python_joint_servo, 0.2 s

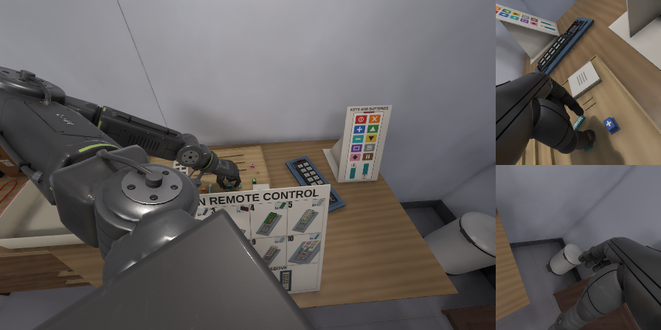R joints 123 49 -98 114 83 -81 66, 505 -160 380, 0 0 -100, 100 0 0, 81, tips 13 -10 103, 18 89 104, 3 89 105, -11 90 102, -24 88 86. L joints 66 114 -110 129 80 -15 -15, 276 394 59, 0 0 -100, -90 44 0, 12, tips 13 -22 104, 13 -57 105, 5 -36 62, -8 -34 55, -18 -33 50. Torso joints 693. Base. Head 53 49. Camera 99 63 599, 39 52 -76, 80 -61 0
right.servo_j([2.141, 0.853, -1.712, 1.982, 1.445, -1.410, 1.143])
right.gripper.move(0.081)
right.move_thumb(0.013, -0.010, 0.103)
right.move_index(0.018, 0.089, 0.104)
right.move_middle(0.003, 0.089, 0.105)
right.move_ring(-0.011, 0.090, 0.102)
right.move_little(-0.024, 0.088, 0.086)
left.servo_j([1.143, 1.986, -1.912, 2.255, 1.390, -0.261, -0.254])
left.gripper.move(0.012)
left.move_thumb(0.013, -0.022, 0.104)
left.move_index(0.013, -0.057, 0.105)
left.move_middle(0.005, -0.036, 0.062)
left.move_ring(-0.008, -0.034, 0.055)
left.move_little(-0.018, -0.033, 0.050)
torso.move(0.693)
base.move(0.000, 0.000, 0.000)
head.move(0.920, 0.861)

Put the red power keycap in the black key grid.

right.servo_j([2.141, 0.854, -1.713, 1.985, 1.443, -1.409, 1.146])
left.servo_j([1.281, 2.216, -2.085, 2.235, 1.905, -0.356, -0.984])
left.gripper.move(0.015)
left.move_thumb(0.012, -0.020, 0.105)
left.move_index(0.012, -0.058, 0.106)
left.move_middle(0.005, -0.037, 0.062)
left.move_ring(-0.008, -0.035, 0.056)
